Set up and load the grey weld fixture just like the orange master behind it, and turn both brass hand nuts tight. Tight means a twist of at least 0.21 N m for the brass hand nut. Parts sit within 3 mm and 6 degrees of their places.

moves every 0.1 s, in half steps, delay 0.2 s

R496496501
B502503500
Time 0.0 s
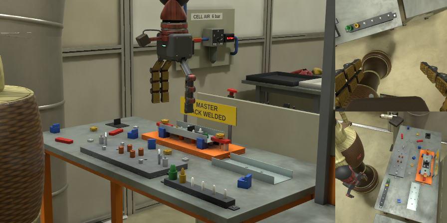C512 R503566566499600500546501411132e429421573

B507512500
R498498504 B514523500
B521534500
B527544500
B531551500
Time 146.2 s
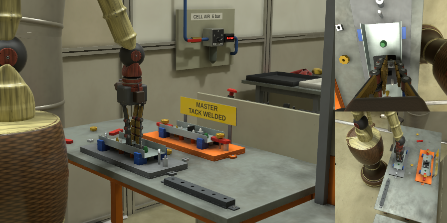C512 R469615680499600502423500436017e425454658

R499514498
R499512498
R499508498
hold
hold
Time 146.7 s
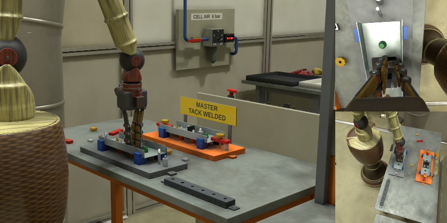C512 R469619680499600501423500436017e427456660

R501502497500500500514
R499502498500500500505
hold
hold
hold
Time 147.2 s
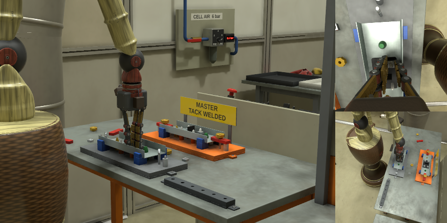C512 R469619680500600501423501436020e427456660

hold
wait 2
R503462498500500500503
R513428498
R553432503502496499500
R589466507500492500500
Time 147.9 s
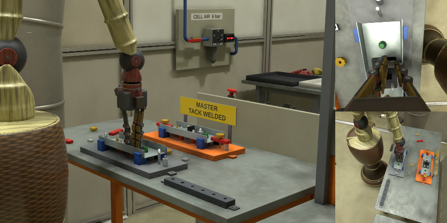C512 R470615681500600501423500436022e423452658

R620496513498490501500
R625512514500488500500
R619522511499488498500
R606528510501488497500
R586540509501490497500
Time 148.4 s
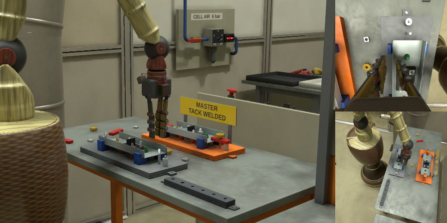C512 R495611684499600501428500430025e438459660

R565552507501492497500
R538552506
R516544502
R502526499
R496512498
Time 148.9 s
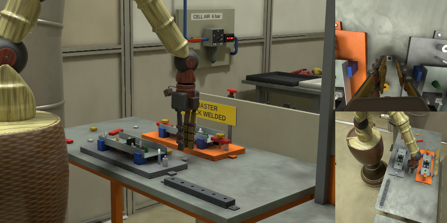C512 R514623686499600501433500426025e452472663

hold
R497500499
hold
hold
R499496498
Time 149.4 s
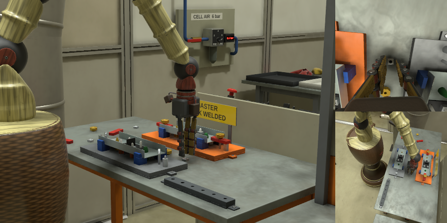C512 R513626686500600501433501426024e453473664

hold
R499504498
R499516498
R499524498
R499518498
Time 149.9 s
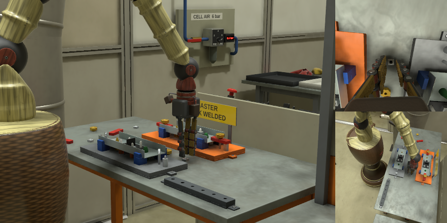C512 R513628686500600501433501426025e454475664

R497508499
R497500499
hold
hold
hold
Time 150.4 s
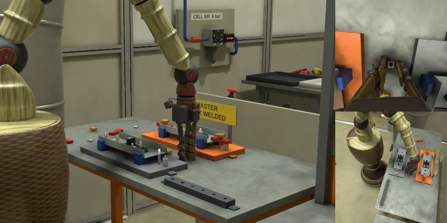C512 R513631686500600501433501426024e455476664

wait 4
R500496500500502500488
hold
hold
R497498499
hold
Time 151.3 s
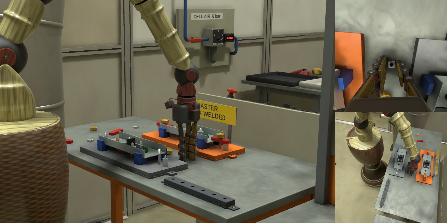C512 R514631686500600501432501426020e455477665

hold
R499484498
R499460498502500499494
R499440498
R497438499
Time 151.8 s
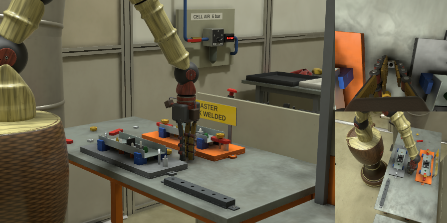C512 R514628686500600501432501426017e453474664

R497450499
R499466498498498501500
R501480497
hold
hold
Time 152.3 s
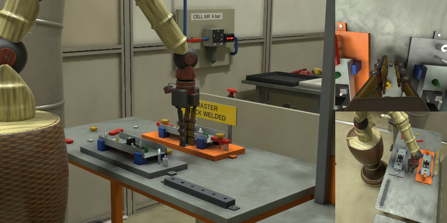C512 R513617686500600501433501426017e448468662

hold
R461466500500504500500
R422436499500508500500
R389424500499512498500
R372442497498516501500
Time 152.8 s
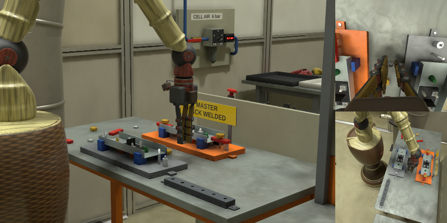C512 R507611686501600501431501428017e441462661

R374476499499516503500
R388506499499512503500
R421528498499508503500
R454536497
R481528496
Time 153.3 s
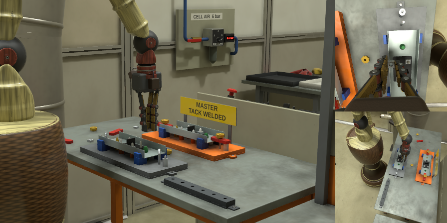C512 R478607686502600500423501436017e423452659

R492514496
R498502497
hold
hold
hold
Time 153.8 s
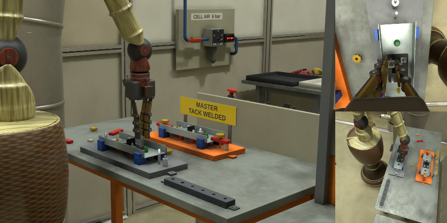C512 R476611686501600500423501436017e425453660

R499504498
R499508498
R498510497503502501500
R501506497
R499506496
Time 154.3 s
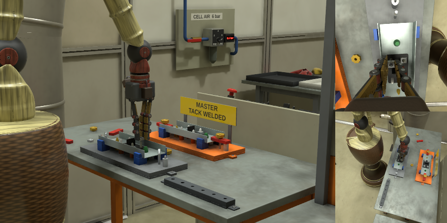C512 R476613686501600501423501436017e426454661

R498506497
R498510497
R499512498
R499514498
R499514498
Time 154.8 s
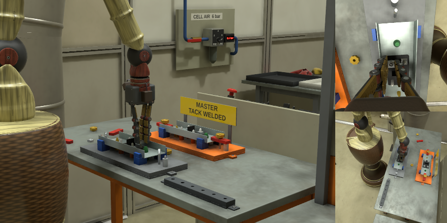C512 R476616686500600501423501437017e428456662

R499512498
R499508498
hold
hold
R501502497500500500515
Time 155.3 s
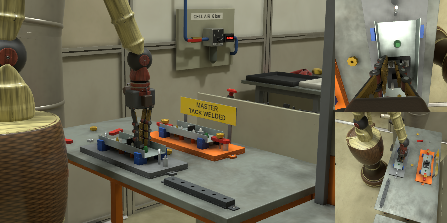C512 R476619686501600501423501437017e430458663

R501502497500500500505
hold
hold
hold
hold
hold
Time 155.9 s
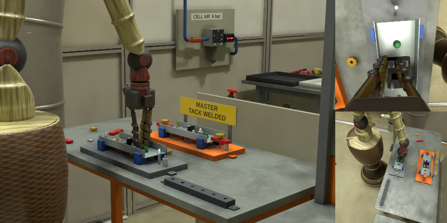C512 R476619686500600501423501437027e430458663

R499500498
hold
hold
R500456500500500500503
R498416508500498500500
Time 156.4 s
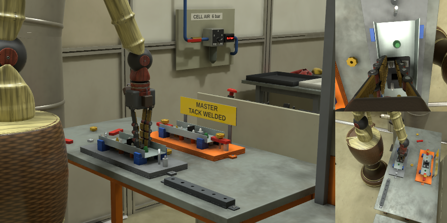C512 R476619686500600501423501437021e430458663

R494412548501492497500
R486446589500482500500
R487482620500462500500
R491504629500444500500
R488514629501432502500
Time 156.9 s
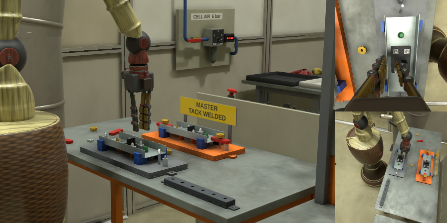C512 R474604698501600501429501430024e421452666

R485512628501424502500
R484512627501420502500
R485512628503420501500
R486514630503422501500
R486514630503422501500
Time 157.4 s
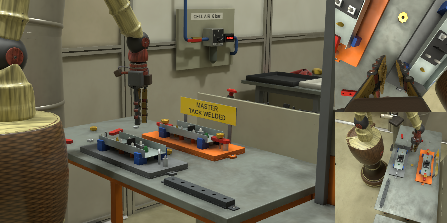C512 R472608732500600500484500401024e424461685

R486514630503420501500
R485514628503420501500
R485514628503420501500
R485516628503420501500
R485518628503426501500
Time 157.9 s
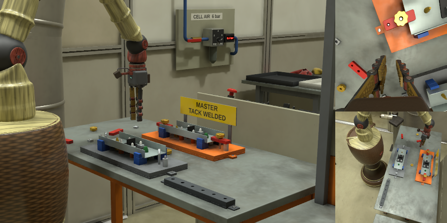C512 R469613766499600499552500414024e424473704

R485520624503434501500
R485524614503452501500
R487528595504470499500
R492532563503486498500
R495532535
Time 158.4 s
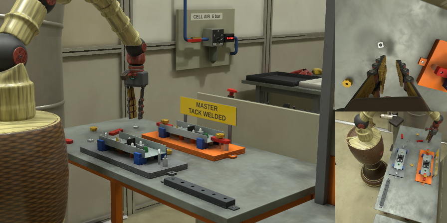C512 R466619798499600498589500454024e424492722

R499522513
R499510503
hold
R498498497
hold
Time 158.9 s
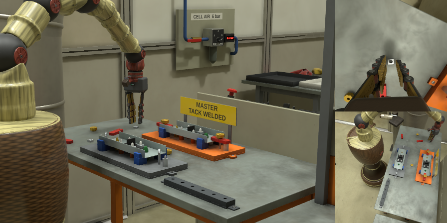C512 R465626805500600499591500458024e424498726

hold
R499510498501498502500
R499522498
R499524496
R501512497
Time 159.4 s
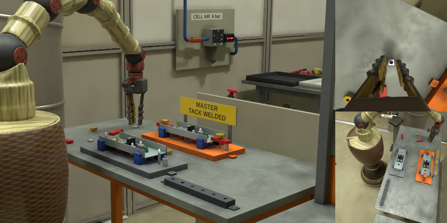C512 R465629805499600500591501458024e425500726

hold
R498498497
R498496497
hold
hold
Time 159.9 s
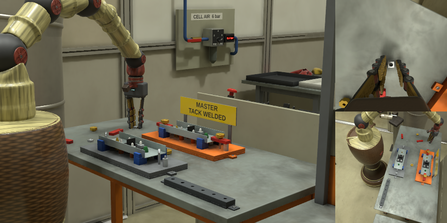C512 R465631805499600500591501458024e425502727

hold
hold
hold
hold
R499494496500500500488
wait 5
R499484498
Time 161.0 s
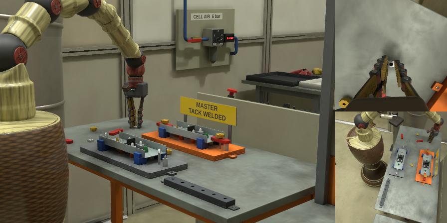C512 R465631805499600500591501458017e425501727

R499458498500500500494
R501438497
R499436496
R499450496
R499466498
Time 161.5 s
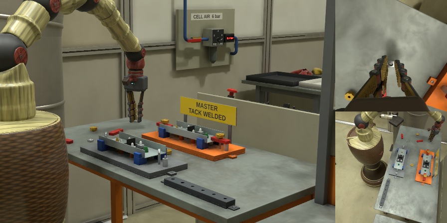C512 R465621805499600500591501458017e424495724

R499480498
hold
hold
hold
hold
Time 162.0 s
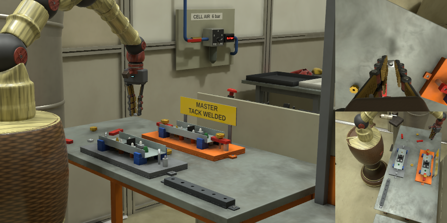C512 R465617805499600500591501458017e423493724

hold
R499478455502496499500
R499460413502490499500
R501446381502478499500
R501448369498466501500
R500462367496456501500
R500472367496452501500
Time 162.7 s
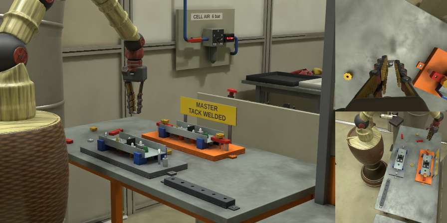C512 R465610787500600501595500469017e422475709

R500480367496450501500
R501482366498448501500
R499488363497448499500
R498492361497448499500
R499494363497450499500
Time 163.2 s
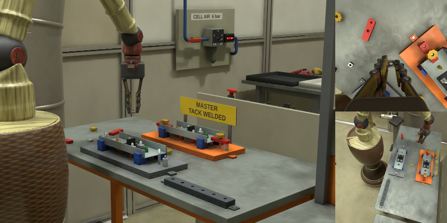C512 R465604754500600501599500512017e419460689

R502496364497450499500
R502500364497450499500
R500502365497454499500
R498508376497466499500
R500514393497478499500
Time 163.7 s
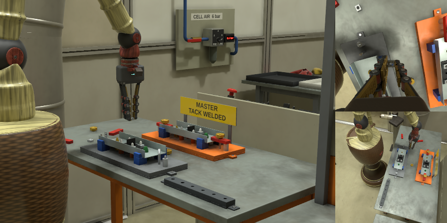C512 R465604719500600501584500554017e417452671

R501524427
R502530457497496499500
R501526480
R500514493
R498504497
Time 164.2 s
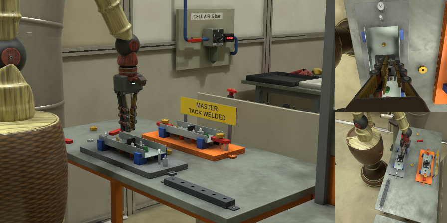C512 R465610699500600499576500565017e419453665

hold
hold
R501496497
hold
hold
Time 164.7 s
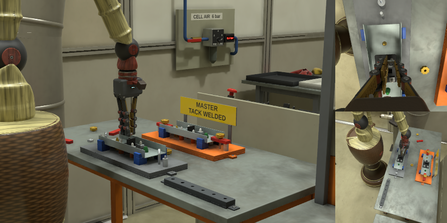C512 R465611698500600499576500565017e419453666

R501498497
hold
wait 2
R499504498
R500508500497500499500
R500510500
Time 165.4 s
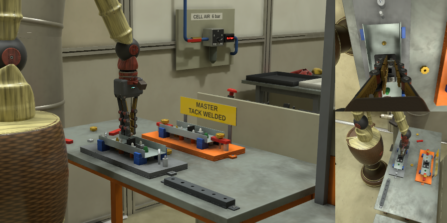C512 R465612699500600499576500565017e420453666

R499506498
R498506497
R499504496
R501508497
R499512498
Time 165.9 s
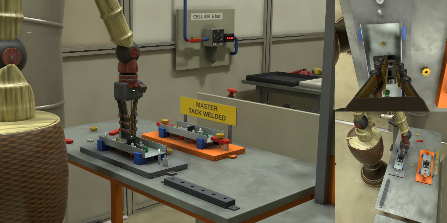C512 R465615699501600498576501565017e421455668

R499516498
R499514498502500499500
R499510496
R499506496
R499504498
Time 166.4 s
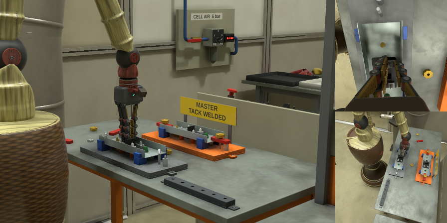C512 R465619699501600498576501565017e424457669

hold
hold
R499504498500500500515
R499504498500500500505
hold
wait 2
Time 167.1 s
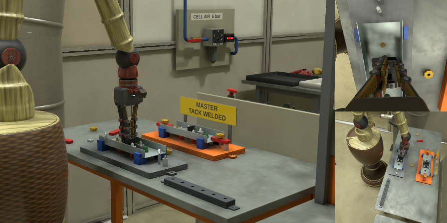C512 R465619699501600498576501565017e424458670

hold
hold
hold
R499456496
R495416503500500500505
R467418537502498499500
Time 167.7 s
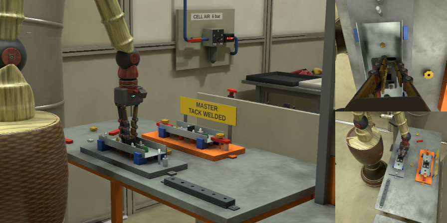C512 R465619699500600498576501565021e423456668

R433460569500496500500
R419498594499492503500
R417518602499490503505e486512565
R417528602501488502500
R416528600504488502497
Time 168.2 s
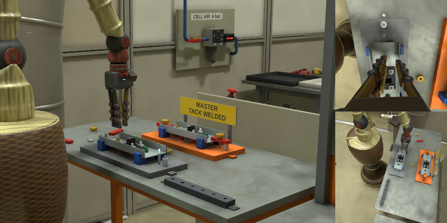C512 R453607714501600498574501568027e412452674

R414530597504488502500
R414532594504490502500
R421536587504492502500
R434538574502494503500
R456538549
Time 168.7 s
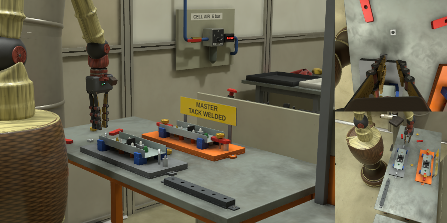C512 R432616740501600498567501574026e405459692

R475538527
R488528508
R496514501503498501500
hold
hold
